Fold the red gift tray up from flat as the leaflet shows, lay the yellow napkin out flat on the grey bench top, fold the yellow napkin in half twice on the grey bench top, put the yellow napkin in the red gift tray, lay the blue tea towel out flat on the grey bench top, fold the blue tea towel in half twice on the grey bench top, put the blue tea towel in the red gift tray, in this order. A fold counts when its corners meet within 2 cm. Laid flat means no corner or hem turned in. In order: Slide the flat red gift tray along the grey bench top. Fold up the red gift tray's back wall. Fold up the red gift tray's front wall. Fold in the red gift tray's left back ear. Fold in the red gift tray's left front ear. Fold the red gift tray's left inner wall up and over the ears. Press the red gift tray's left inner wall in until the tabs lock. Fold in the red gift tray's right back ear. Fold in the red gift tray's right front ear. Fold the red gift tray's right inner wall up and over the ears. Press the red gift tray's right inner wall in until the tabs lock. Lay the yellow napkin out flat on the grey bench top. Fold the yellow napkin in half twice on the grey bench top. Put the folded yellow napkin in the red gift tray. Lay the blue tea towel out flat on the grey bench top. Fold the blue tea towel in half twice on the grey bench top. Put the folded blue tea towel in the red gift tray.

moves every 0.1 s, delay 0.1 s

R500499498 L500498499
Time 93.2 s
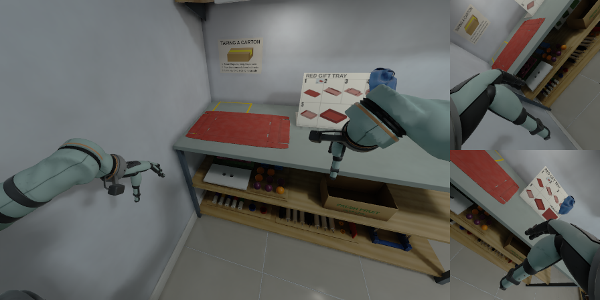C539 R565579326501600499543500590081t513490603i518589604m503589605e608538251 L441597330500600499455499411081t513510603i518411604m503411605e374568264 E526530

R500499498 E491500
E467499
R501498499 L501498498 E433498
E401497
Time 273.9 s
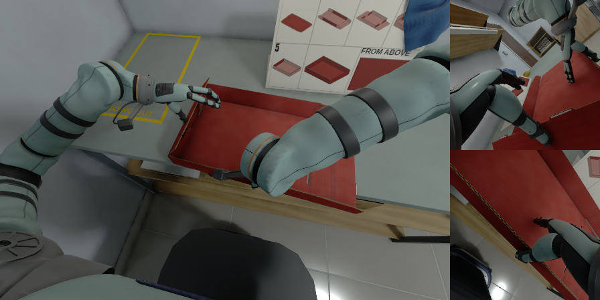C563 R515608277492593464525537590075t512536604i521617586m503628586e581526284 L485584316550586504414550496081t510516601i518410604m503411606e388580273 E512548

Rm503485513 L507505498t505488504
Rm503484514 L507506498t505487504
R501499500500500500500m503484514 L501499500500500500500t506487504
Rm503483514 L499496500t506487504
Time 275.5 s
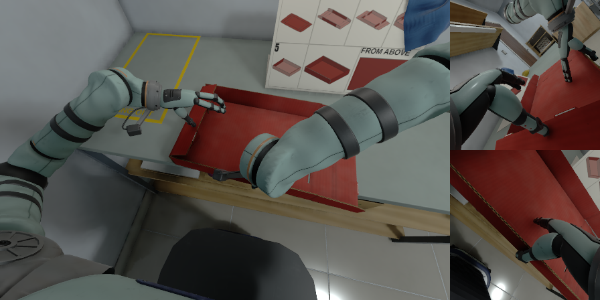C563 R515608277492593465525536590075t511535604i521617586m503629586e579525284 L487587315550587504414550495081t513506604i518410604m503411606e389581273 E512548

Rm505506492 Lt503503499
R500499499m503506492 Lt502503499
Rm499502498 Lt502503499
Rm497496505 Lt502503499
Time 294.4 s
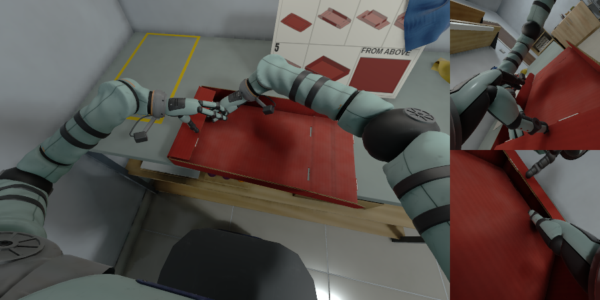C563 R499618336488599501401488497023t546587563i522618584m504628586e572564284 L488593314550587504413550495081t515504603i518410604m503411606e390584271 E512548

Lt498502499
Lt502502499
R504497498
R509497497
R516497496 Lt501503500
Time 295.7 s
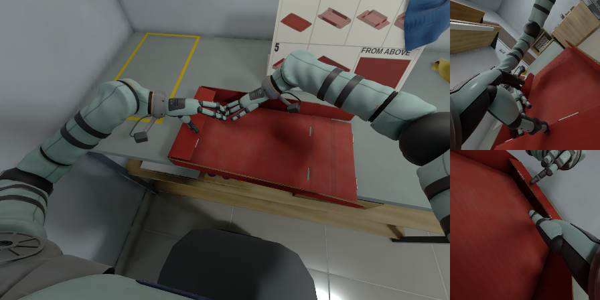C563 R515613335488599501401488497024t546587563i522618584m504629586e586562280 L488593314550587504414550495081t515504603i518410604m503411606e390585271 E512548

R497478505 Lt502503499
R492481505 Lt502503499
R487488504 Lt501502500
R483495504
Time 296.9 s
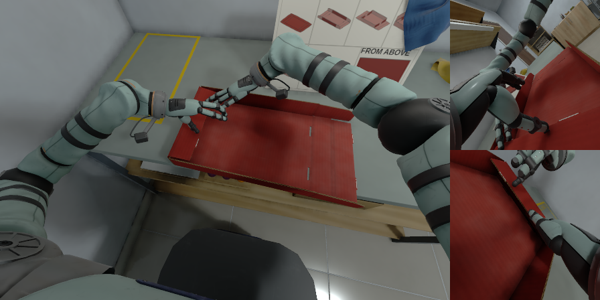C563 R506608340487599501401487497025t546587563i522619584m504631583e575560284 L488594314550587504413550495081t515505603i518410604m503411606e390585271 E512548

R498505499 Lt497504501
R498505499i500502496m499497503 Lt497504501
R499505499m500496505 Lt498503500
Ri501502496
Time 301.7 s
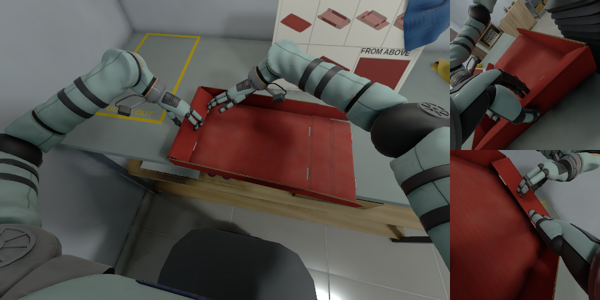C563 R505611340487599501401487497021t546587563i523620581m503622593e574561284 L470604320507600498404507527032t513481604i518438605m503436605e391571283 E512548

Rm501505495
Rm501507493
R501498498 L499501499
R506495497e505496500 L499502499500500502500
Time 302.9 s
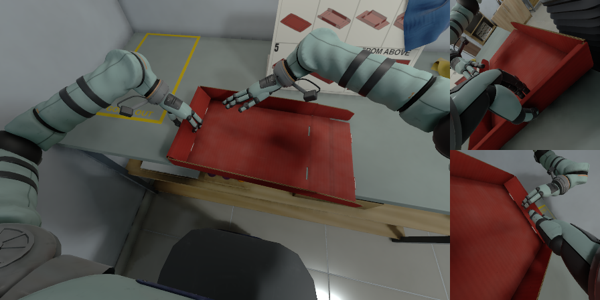C563 R521602332488599502401488497025t546587563i523620581m503628586e592556279 L469606320500600501404500527028t513480604i518440605m503438605e392570284 E512548

R513491492
R507495495
L499501499
hold
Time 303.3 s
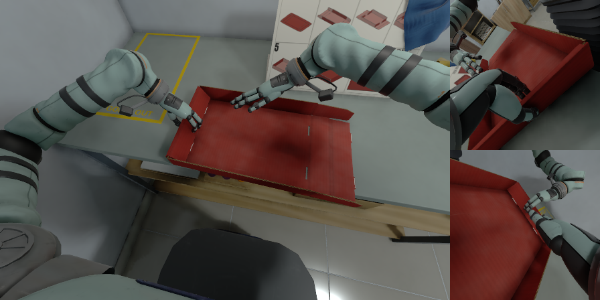C563 R526599329488599501401488497025t546587563i523620581m503628586e599553276 L469605320500600500404499527027t513479604i518441605m503439605e392569284 E512548

Lm500501500
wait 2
L499502500
hold
L498502500
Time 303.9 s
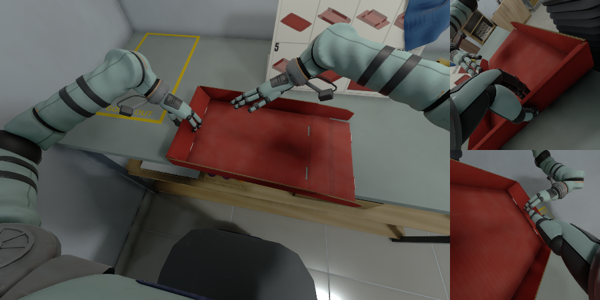C563 R526599329488599501401488497025t546587563i523620581m503628586e599553276 L469606320500600500404499527027t513479604i518441605m503439605e392570284 E512548

hold
hold
hold
hold
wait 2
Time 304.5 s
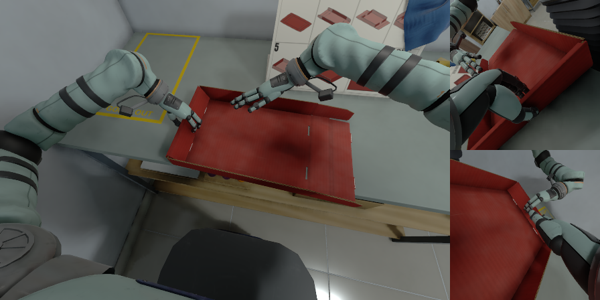C563 R525599329488599501401488497025t546587563i523620581m503628586e599553276 L469606321500600500404499527026t513478604i518441605m503439605e391570284 E512548

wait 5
Li500509501m500510501
hold
hold
Lt500496499m500504500
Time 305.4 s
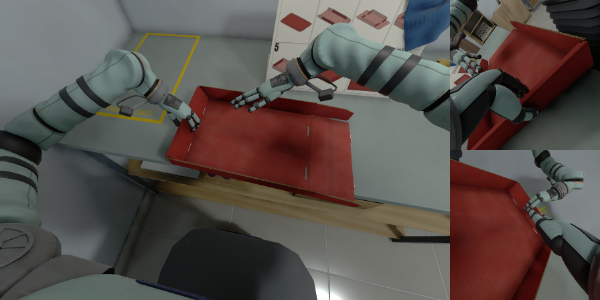C563 R525599329488599501401488497025t546587563i523620581m503628586e599553276 L469606321499600500404499527022t513479604i518445607m503444607e391570284 E512548

Lt501495499
Li500505500
hold
hold
hold
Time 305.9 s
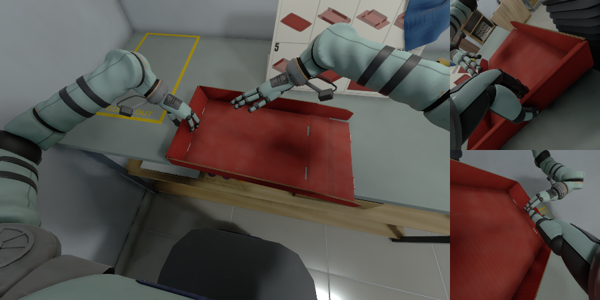C563 R526599329488599501401488497025t546587563i523620581m503628586e599553276 L469606321499600500404499527020t513479604i518446607m503445607e391570284 E512548

hold
Lt500495499i499512496m500507497
Lt501482495i498521492m501512495
Lt503469488i497529487m501515493
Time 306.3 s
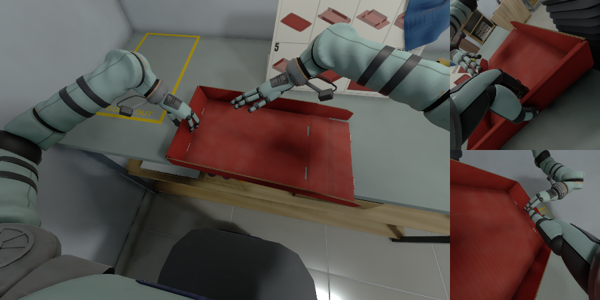C563 R525599329488599501401488497025t546587563i523620581m503628586e599553276 L469606321499600500404499527017t513479604i518450607m503449606e391570284 E512548

Lt504464484i498528486m501513494
Lt505463483
hold
hold
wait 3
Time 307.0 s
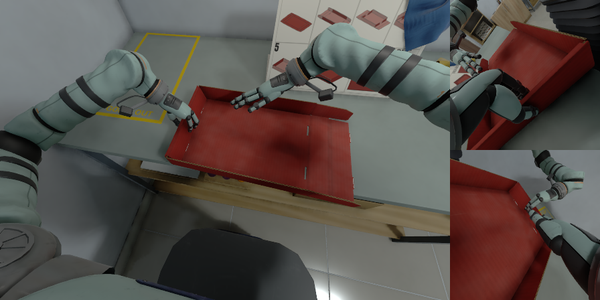C563 R526599329488599501401488497025t546587563i523620581m503628586e599553276 L469606321499600501404499527014t513478604i518452606m504451605e392570284 E512548

L500501499
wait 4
L500500499500500499500
L499499499499500497500t505464482m500510495
L499499499499500496500
R501498499 L499499499499500495500
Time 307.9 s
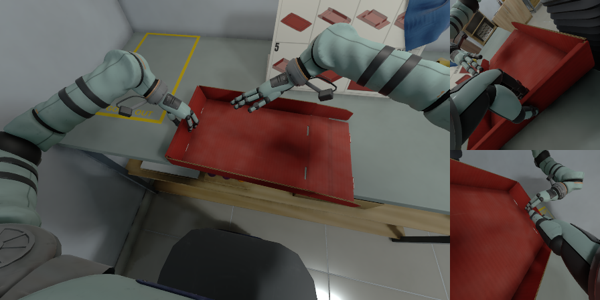C563 R526599329488599501401488497025t546587563i523620581m503628586e599553276 L469606321503600499404503526014t513478604i518452606m504451606e391570283 E512548

L499498499499500495500
L499498499499500496500
L500498499499500496500
L500498499499500496500
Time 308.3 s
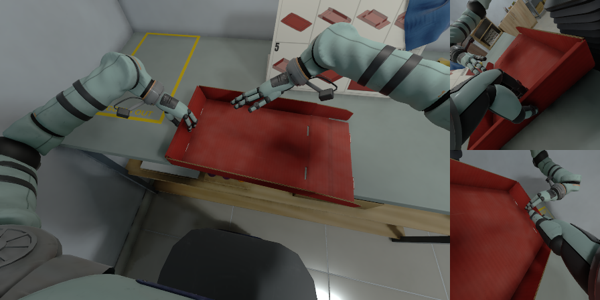C563 R526599329488599501401488497025t546587563i523620581m503628586e599553276 L468606321509600498404510526013t513477604i518451607m504450606e390572281 E512548

L500498499499500496500
L500498499499500496500
L500498499500500497500
hold
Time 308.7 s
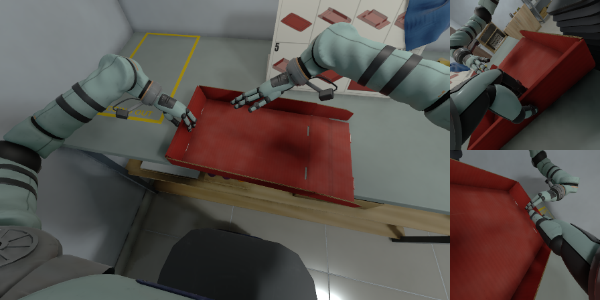C563 R526599329488599501401488497025t546587563i523620581m503628586e599553276 L468605321515599496405515526013t513476603i518451607m505450606e390573280 E512548

hold
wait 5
L501497498
hold
hold
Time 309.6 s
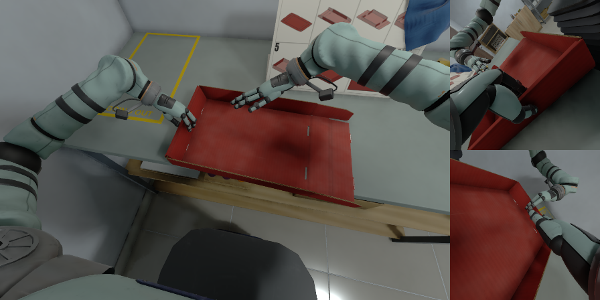C563 R526599329488599501401488497025t546587563i523620581m503628586e599553276 L468605320516599497405516526013t513476603i518450607m505450606e390573280 E512548

hold
L501499499500500502500t502482494i499515494m499506498
L501499499501500504500t500501500i500501500m500501500
L501499499501501505500i500499500m500499500
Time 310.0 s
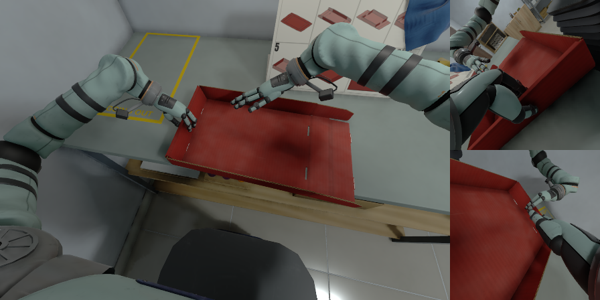C563 R526599329488599501401488497025t546587563i523620581m503628586e599553276 L468605320513599497404514526014t513476603i518450607m504449606e390573280 E512548

L501499499501501506500t500501500i499499500m501498500
L501500499501500506500t500500499i499499499
L501501500501500505500t500501499i500499499m500498499
L500503500502500505500t500504500i500492498m500493499
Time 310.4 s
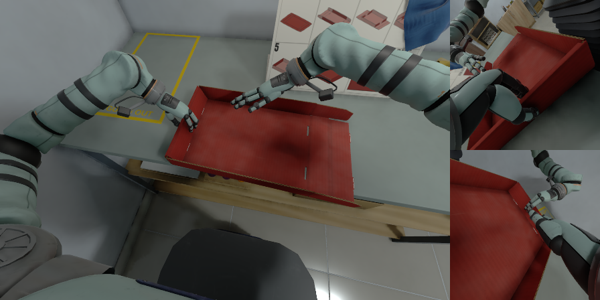C563 R526599329488599501401488497025t546587563i523620581m503628586e599553276 L469606321504600499404504527021t513480603i518447607m505446606e391570283 E512548

L501503499502500505500i500492498m499493499
L501503499501500506500t500503501i500493498m499494499
L501503498501500506500t500499501i500501499m499500499
L501503499502500506500t500492499i500508499m499505499
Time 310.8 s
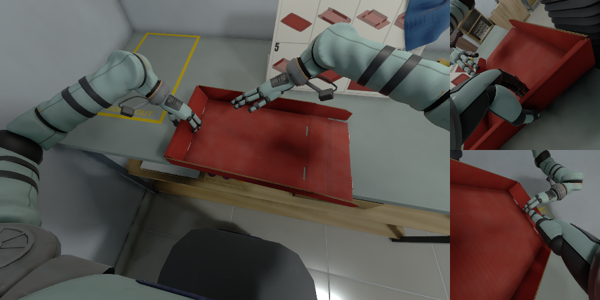C563 R526599329488599501401488497025t546587563i523620581m503628586e599553276 L469607321497600500404497527032t513484604i518439605m504439605e392570284 E512548

L501502499502500505500t500492499i500509500
L500501499t500492499
Lt500491499m500503500
Lt501490498i500505499
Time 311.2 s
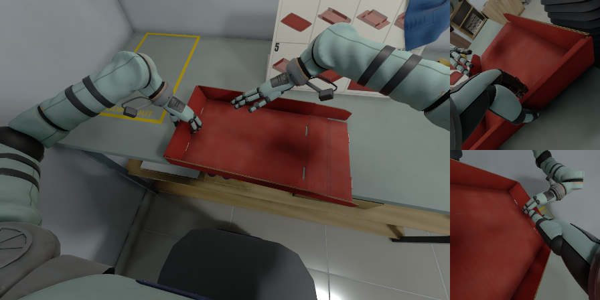C563 R526599329488599501401488497025t546587563i523620581m503628586e599553276 L468608321491600502404491527026t513482604i518444605m503443605e393569286 E512548

Lt501489498i499506499m501503500
Lt501489498i499507498
Lt501488498i499508498m500504499
Li500508498m500504499
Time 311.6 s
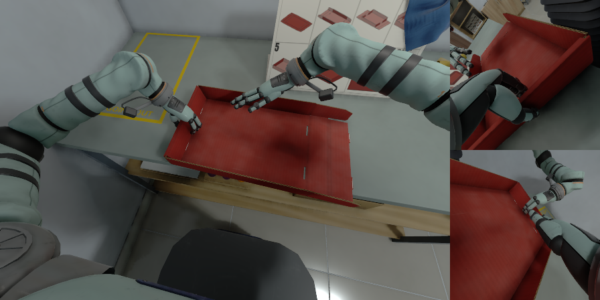C563 R526599329488599501401488497025t546587563i523620581m503628586e599553276 L468609321491600502404491527021t513479604i517446605m504445605e393569286 E512548

Lt500492498i500506498m500503499
Lt501489497i500508498m500504499
Lt501484496i500510497m500505499
L500499499t501482495i500512496m500506498
L499499499t501481495
Lt502480494i499513496m500507498
L498499499i499514495m500508497
Lt502479493
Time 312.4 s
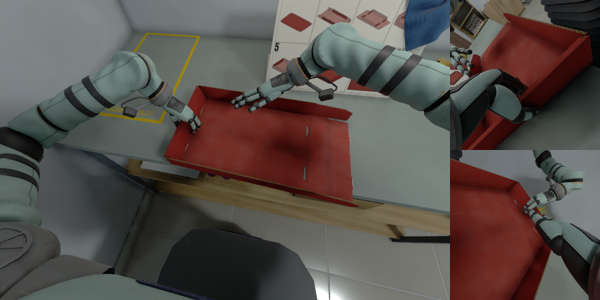C563 R526599329488599501401488497025t546587563i523620581m503628586e599553276 L468608321492600502404491527020t513478604i518446605m503445605e392569285 E512548

Lt502478493i499515495
Lt502477492i499516494m501509496
Lt502476491
hold
Lt503474490i499518493m500510496
hold
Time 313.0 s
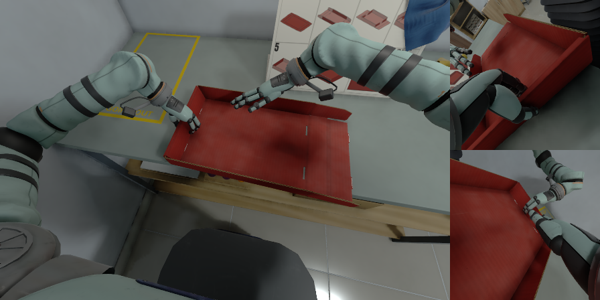C563 R526599329488599501401488497025t546587563i523620581m503628586e599553276 L468608321492600502404491527019t513478604i518447605m504445605e392569285 E512548

Lt503472489i499519492
hold
L500499500t503471488i499520492m500511496
Lt504470487i500520491m500511495
